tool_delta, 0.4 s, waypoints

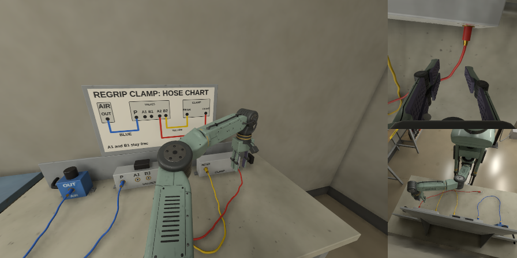R 225 394 535, 0 100 1, 95 -1 32, 44. Base. Camera 500, 0 36 93, 100 0 0

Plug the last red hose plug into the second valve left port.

R441404494501499466500 B500500500
